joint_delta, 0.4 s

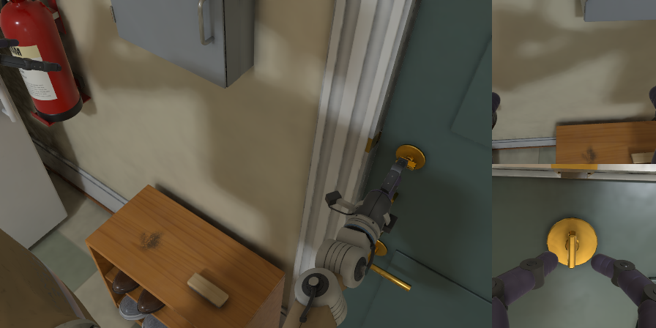R joints 25 14 -20 72 11 -6 21, 666 -290 1152, 100 3 0, 0 -1 100, 28, tips 0 -22 146, 0 23 146. L joints -20 64 42 137 -64 -28 -164, 418 441 1252, 87 -5 -50, -4 -100 4, 126, tips 0 75 146, 0 -74 147. Torso joints 704. Camera 25 -407 1836, 53 40 -75, 60 -80 0

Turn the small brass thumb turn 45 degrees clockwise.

R557471500396502543498488t500507499i500490498 L498499504502498501501500
